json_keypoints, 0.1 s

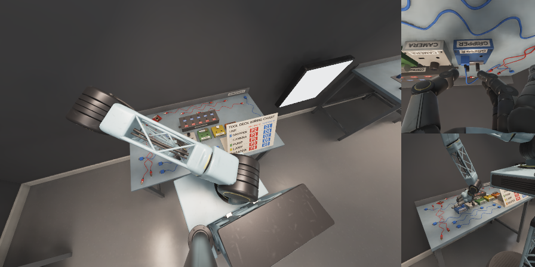R 543 156 960, 68 -5 -73, 15 99 7, 40, tips 0 -33 175, 30 126 155, 0 31 178, -30 48 186. Camera 4 177 1893, 49 -21 -85, -40 -92 0
{"arm": {"points": [461.3, 161.4, 1047.7, 538.6, 125.9, 957.8, 547.5, 185.5, 962.2], "thumb": [0.0, -32.7, 175.3], "index": [30.3, 126.2, 155.0], "middle": [0.0, 31.0, 177.8], "ring": [-30.3, 48.0, 186.1]}}

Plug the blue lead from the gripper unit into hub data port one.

{"arm": {"points": [480.2, 175.3, 1066.6, 545.2, 137.4, 968.3, 559.7, 195.8, 974.1], "thumb": [0.0, -32.7, 175.4], "index": [30.3, 126.3, 154.9], "middle": [0.0, 31.1, 177.5], "ring": [-30.3, 31.0, 185.1]}}
